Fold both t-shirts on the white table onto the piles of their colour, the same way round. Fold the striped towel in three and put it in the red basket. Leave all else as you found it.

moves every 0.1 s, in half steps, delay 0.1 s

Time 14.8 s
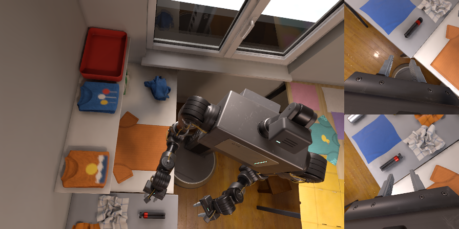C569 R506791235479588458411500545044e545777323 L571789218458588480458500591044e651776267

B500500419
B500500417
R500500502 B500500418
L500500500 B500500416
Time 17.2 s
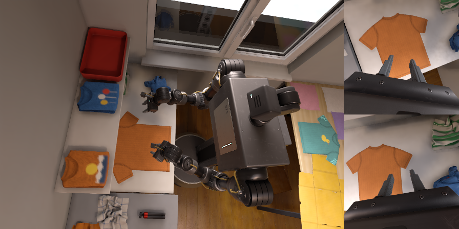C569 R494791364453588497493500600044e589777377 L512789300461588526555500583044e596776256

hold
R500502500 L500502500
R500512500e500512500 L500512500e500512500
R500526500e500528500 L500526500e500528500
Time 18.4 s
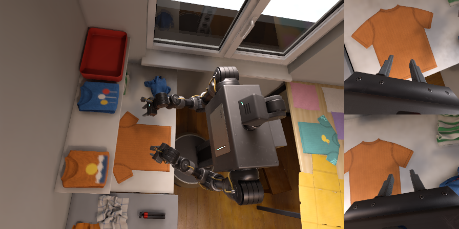C569 R494809364453588497492500600044e589793377 L512807300461588526555500584044e597792256

R500520500e494534499 L500520500e497532505
hold
hold
hold
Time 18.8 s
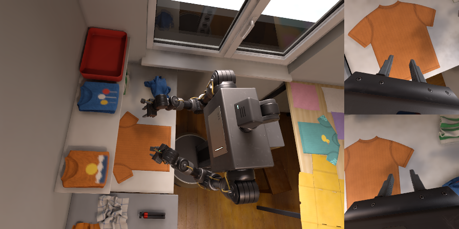C569 R494814364453588497492500600044e588800377 L512811300461588526555500583044e596799257

hold
R498502500 L503502503
R487510503 L513512523500508500500
R474520508500502498500 L522522546500514500500
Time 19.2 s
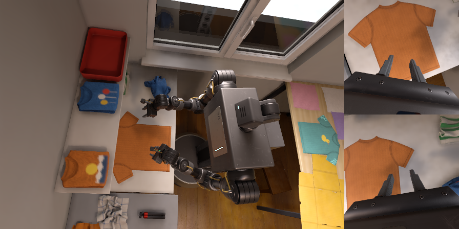C569 R494814364453588497492500600044e588799377 L513811300461588526555500584044e596799256

R465528511500504498500 L531530562500518500500
R460532514 L536536570500518500500
R456534515500502500500 L540538577500518500500
R454534512498502498500 L542538579500518500500
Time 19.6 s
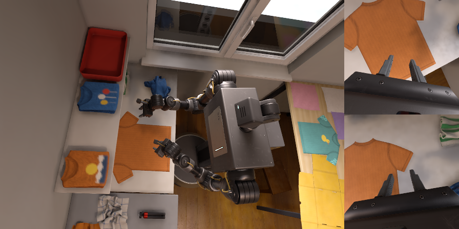C569 R487819366454589498494500600044e584799376 L519818312464588530565500576044e597799255

R452534514500504498500 L542540579502518500500
R454538514 L541544581502518498500
R456540515500502500500 L540544579500518498500
R460540514500502500500 L537542574500518500500
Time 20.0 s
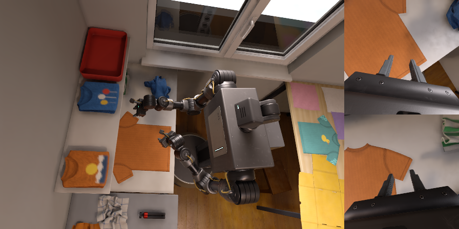C569 R476827369455589499496500600044e576798374 L528827329468588534574500567044e591799252

R465540511500504498500 L533542563502518500500
R470538508 L527542551502518500500
R476540505 L519542541
R481544504 L515544534
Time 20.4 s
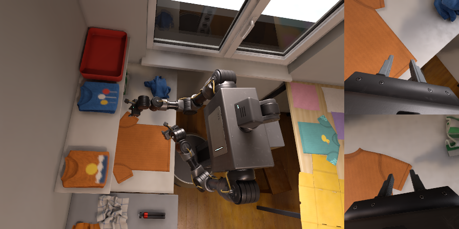C569 R468836371456590499498500600044e570797374 L534836343473588538582501557044e588798255

R483544504 L512544527
R483544504 L511546523
R487542503 L508542518
R491534502 L507534516
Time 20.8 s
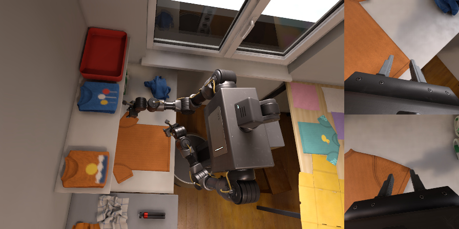C569 R464846372456590499498500600044e566796374 L537846349473588538583501556044e584797257

R496518501 L504518509
hold
hold
hold
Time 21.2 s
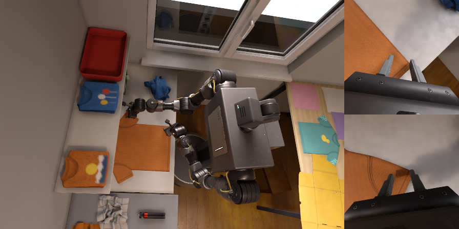C569 R463850373456590499498500600044e565796374 L538850351473588539583500556044e584797259

R500506500 L500506500
R500514500 L500514500
R498512500 L500512500
R500508500 L500508500
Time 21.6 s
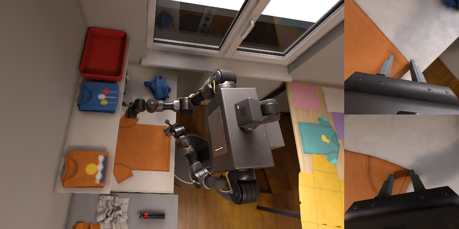C569 R463852373456590499498500600044e565796374 L538852351473588538583500556044e584797259

hold
hold
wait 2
R500504500 L500502500
L500504500
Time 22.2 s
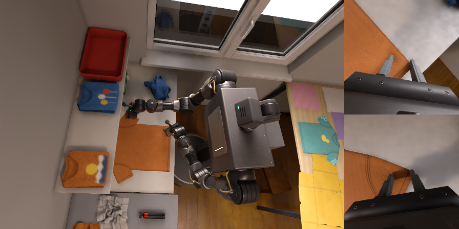C569 R463853373456590499498500600044e565796374 L538853351473588539583500556044e584797259

R500504500 L500506500
hold
hold
R499504496500500500490 L497504497500500498490
R500504492 L495504495
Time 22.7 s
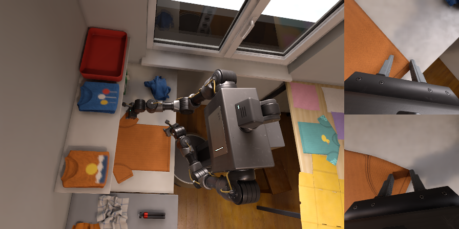C569 R463853373456590499498500600044e565795374 L538853351473588539583501556044e584797259

L495504497
R501502496498500498497
hold
R498504498500500500500
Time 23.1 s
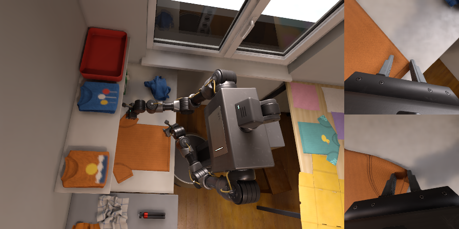C569 R463853372456590499498500600031e565796374 L538853351474588539583500556044e584797259

hold
R500502500 L500504498500500500497
hold
R500504500500500500505
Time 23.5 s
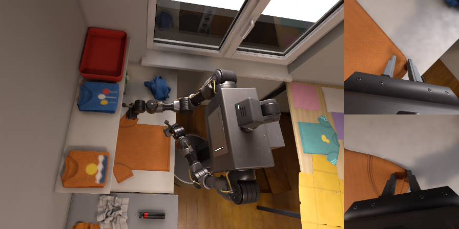C569 R463853371456590499498500600031e565795374 L537853351473588539583500556032e584797259

hold
R500502500500500500490 L500504500498500500490
R499504496 L497504497
R500504492 L495504495
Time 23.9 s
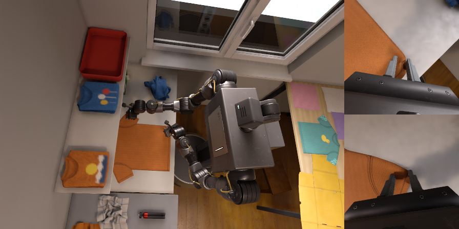C569 R463853371456590500498500600036e565796374 L537853351473588539583500556022e584797259

hold
hold
hold
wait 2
R499504494498500498490 L495504497500500498490
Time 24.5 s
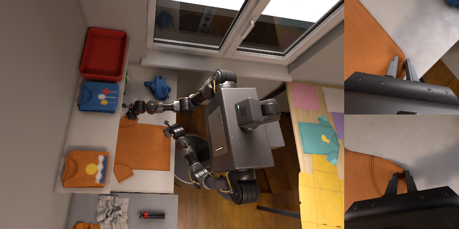C569 R463853371456590500498500600021e565796373 L537853350473588539583500556021e584797259

R500504490 L491504494
R500504492500500500500
hold
hold
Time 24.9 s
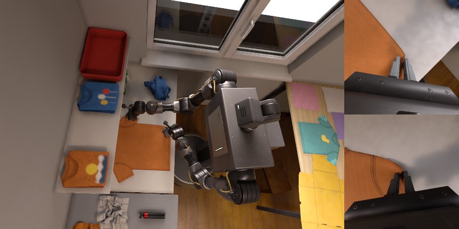C569 R463853369456590499499500600011e564795373 L536853350474588539583500556012e584797258

hold
hold
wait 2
R501504496500500500494 L497504497498500500494
R500504492500500500494 L493504494498500500494
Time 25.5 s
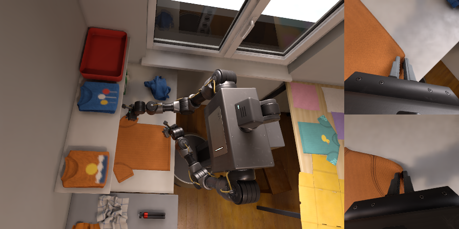C569 R463853369456590500499500600011e564795373 L535853350474588539583500556012e584797258

R500504492500500498495 L493504494500500500494
L497504495500500500495
L498504498
hold
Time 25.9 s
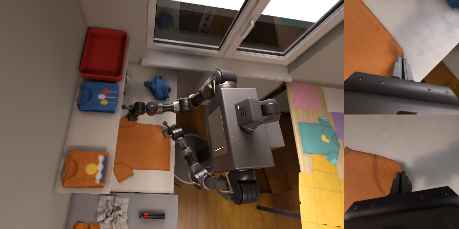C569 R463853368456590500499499600004e564795373 L535853349474588539583500556004e584797258

hold
L498504498500500500490
hold
hold
R501482496498498502500 L500494498500500500500
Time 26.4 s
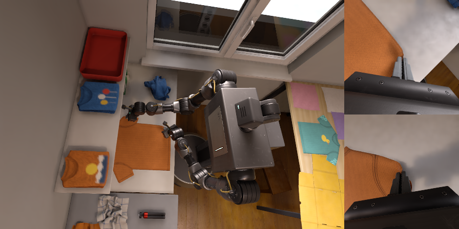C569 R463853368456590500499500600004e564795373 L535853349473588539583500556003e584797258

R500462492500496502500 L501484496502500500500
R499452487500494502500 L499478496503500503500
R500454482500494502500 L499478494503500503500
R499456475500494502500 L500480490503500503500
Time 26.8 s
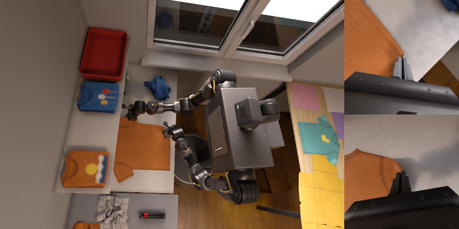C569 R463845366455589498495500600004e565796373 L534850348472587541583500556003e584797257

R498460471500496502500 L500482490503500503500
R498464465500496502500 L499482487503500503500
R499466459500496502500 L499484485503500503500
R498468454500494502500 L500486484503500503500
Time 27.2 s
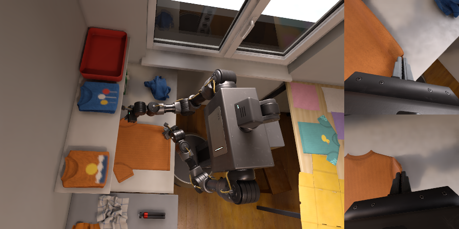C569 R463837359454589496492500600004e565796372 L534845345471585543583500556003e585798253

R497472448499494504500 L500488482505500503500
R498478446499494504500 L500490480
R498482444500494502500 L500490480503500503500
R498486444500496502500 L499492479503500503500
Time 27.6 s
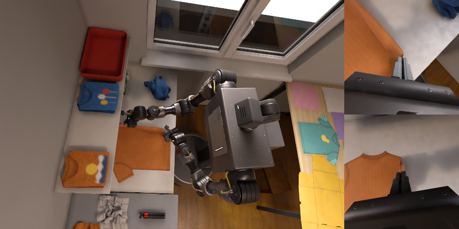C569 R462831348452587494488500599004e564795371 L534843342469584545583500556003e587798248

R499492442500496502500 L499494479505500503500
R499496440500494502500 L499498477
R498500444500494502500 L500500480504500501500
R500500465 L501500488
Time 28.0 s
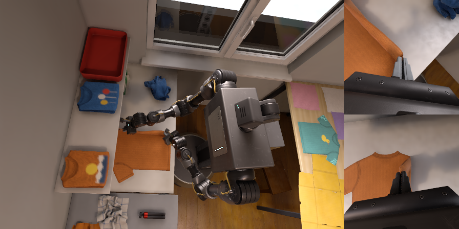C569 R462830336451587492484500599004e560794369 L534842337467582548583500556003e589799243

hold
R500500500
hold
hold
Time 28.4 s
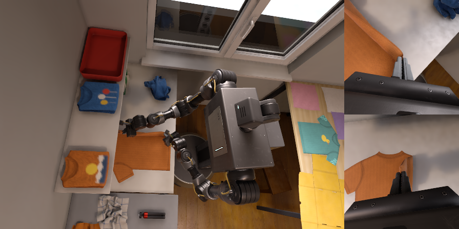C569 R462830333451587492484500599004e559794368 L534842336467581548583500556003e590799242

hold
hold
hold
hold
hold
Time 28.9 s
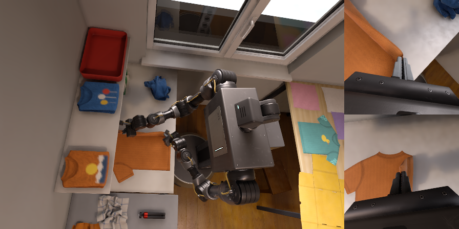C569 R462830333451587492484500599004e559794368 L534842336467581549583500556003e590799242

hold
R501500496 L500500498
R501506478500498502500 L500502492502500502500
R499510457500496502500 L500504484503500503500
R498516446500494502500 L499506479503500503500
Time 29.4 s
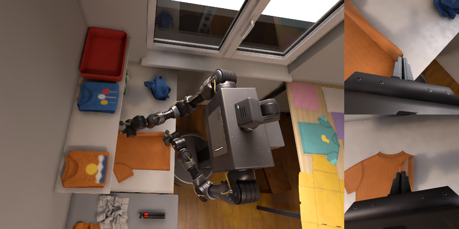C569 R462830331450586491483500599004e559793368 L534842335467581549583500556003e590799241

R498520446500494502500 L499506479503500503500
R498524452500496502500 L500510482503500503500
R499528457499496504500 L502512484505500503500
R500532463499494504500 L501514486
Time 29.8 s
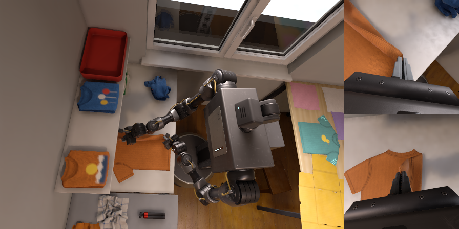C569 R461834320450586489479500598004e557792363 L534843331465579551583500556003e592799236

R499534467500494502500 L501514488503500503500
R500538471500494502500 L500516490503500503500
R500542480500496502500 L500518492503500503500
R501542486500496502500 L499518496503500503500
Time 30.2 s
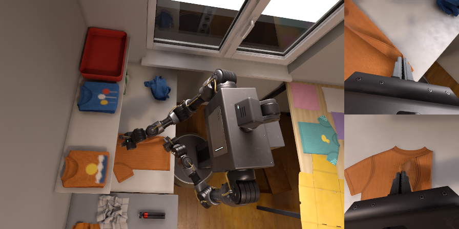C569 R461842313448585487475500597004e556791359 L534847328464576553583500556003e594798233

R500538492500496502500 L500516498503500503500
R500524498498496502500 L500510498
R500510500
hold
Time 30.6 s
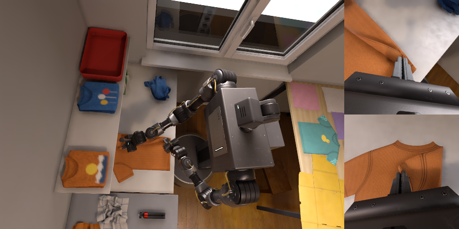C569 R461850311448584485473500596004e556791357 L534850328462575555583500556003e594798232

hold
R500500500
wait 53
R499500494502500500532 L499500494500500500533
R498502489 L500502490
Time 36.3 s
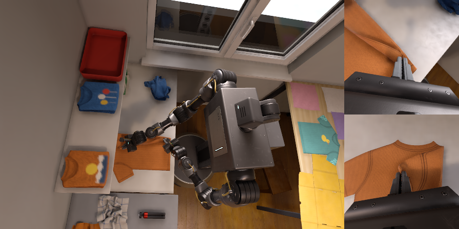C569 R461850311448584485473500596004e556791357 L534850327462575555583501556003e594798232

R500502484500500500500 L500502484
R500500482 L500502482
R499500475 L498500481
R500500473e486492491 L498498481
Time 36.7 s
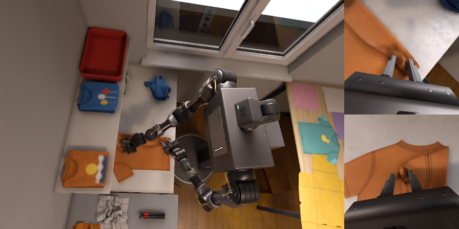C569 R461850307448584485473500596036e555790355 L534850324462575555583501556036e595798229

R499498469e483490494 L499500477
R498500471e484490488 L499500475
R501498469e487490485 L499498475
R501496476e487492493 L500496473
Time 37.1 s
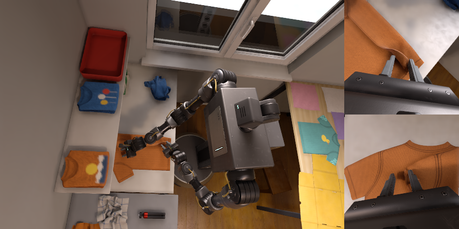C569 R461851301448584485473500596036e552788353 L533850319462575555583501556036e595797225

R506486481500494500500e492498508 L496488470498494498500
R515476487500488498500 L491478465495490495500
R525460491501484496500 L488466464493488494500
R532450493501484496500 L484456464493486494500
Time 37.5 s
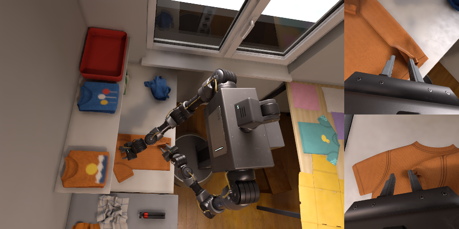C569 R463846297449584483467500594036e551788354 L532847312461577551580500560036e596796220

R532450493501484496500 L485456466491486494500
R528458494501486496500 L486462470491486494500
R515476497500490498500 L491478484
R504492499500496500500
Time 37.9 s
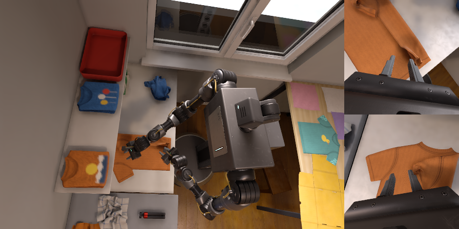C569 R469837295453586478457500590036e555790357 L529838305460581543574500568036e595796219

L498500500
hold
R502500500500500500496 L499500496500498500496
R512500503500496500500 L493498478498490498500
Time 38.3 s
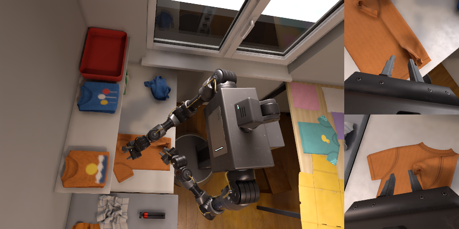C569 R469836295454586477456500590036e555790357 L529838305460581543573500568036e595796219

R525500508500494498500 L483494455497480495500
R532498511500492498500 L479492438497476495500
R536496512500492500500 L475492427497476495500e505492470
R540496513500492500500 L473492420497478495500
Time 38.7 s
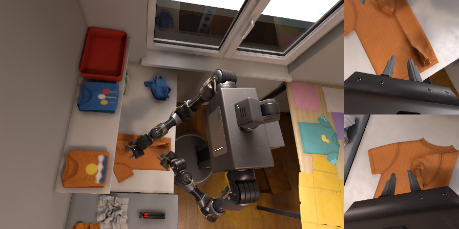C569 R475836297456586475452500588032e559792359 L525836295457583536563499578032e597795216

R542498514500492500500 L469490419497478495500
R546498513500492498500 L469492421497476495500
R547498511500492498500 L467494427495476495500
R547498509500490498500 L465496437495476495500
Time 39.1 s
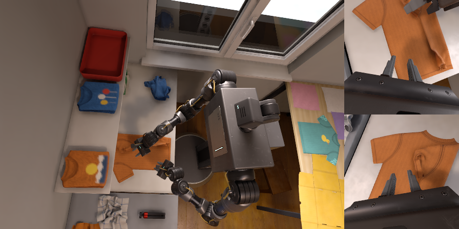C569 R484835300457586473447500585032e567796363 L519835278454585526549499587032e597793211

R550500505500490500500 L460498448497478495500
R556502498502490500500 L454500459497480495500
R563502492502486498500 L446502467499484496500
R569502485500484498500 L432504472498486498500
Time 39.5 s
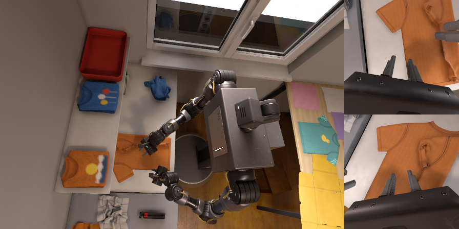C569 R496835300460587471440499580032e575798368 L510834267454587517534500594032e592794213

R577504478500484498500 L422506472498484498500
R581506475502484498500 L414508474499484496500
R580506473502484498500 L411510478499486496500
R576506470500484498500 L412510482498486498500
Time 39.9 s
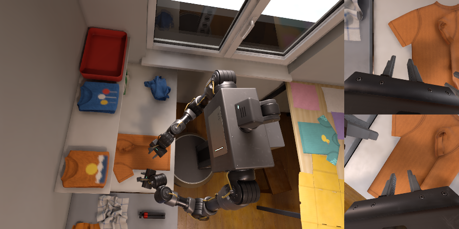C569 R512836296464587467431499573032e582799372 L492836261455588512524499597032e581793217

R574506470500484498500 L416510483498484498500e429478507
R564506469500484498500 L427512488499484496500e434478510
R552508471500484498500 L438512492498486498500
R542514470500488498500 L449516499
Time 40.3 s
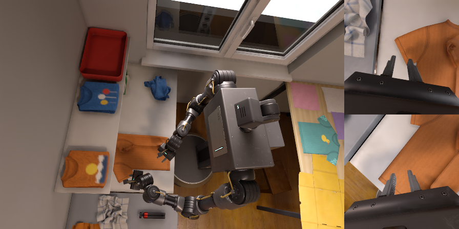C569 R527837289469588464423500564032e584799375 L475839258457590506513500599032e565789220

R533520473500492498500 L458520503500498500500
R527526471 L462524504
R522530468500496500500 L465528502
R519534469500494500500 L469530503
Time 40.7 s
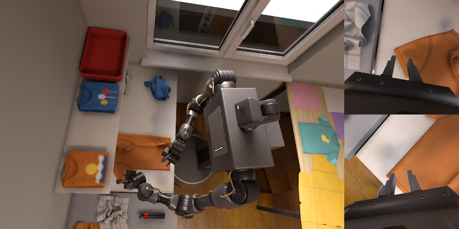C569 R534842283472588462420500560032e583799374 L466844259457590505511500599032e557785222

R519534471 L470528504
R518530475500496500500 L477524503
R515524479500496500500 L481520502
R507514489 L489512502
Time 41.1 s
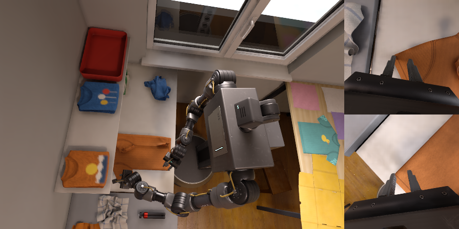C569 R537849277473588462418500557032e581799371 L460850259457590505511500599032e551782225

R503506497500498500500
hold
hold
R500506500 L502506498
